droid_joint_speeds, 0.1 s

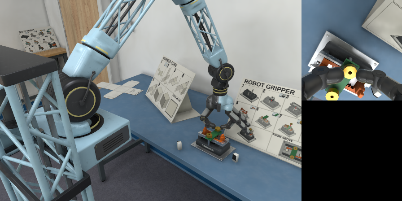R joints 13 41 -11 115 16 24 31, 607 -234 93, 1 -2 -100, 38 -92 3, 18, tips 0 -25 158, 30 125 156, 0 17 160, -30 124 157. Torso joints 580. Base. Camera -289 -628 717, 67 60 -44, 64 -77 -6

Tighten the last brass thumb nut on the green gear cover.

[-0.15, 0.00, -0.17, 0.03, 0.24, 0.03, 0.49, 0.98, 0.000, 0.023, -0.010, 0.000, -0.030, 0.030, 0.000, -0.018, -0.008, 0.000, -0.031, 0.031, 0.000, 0.000, 0.000, 0.00]
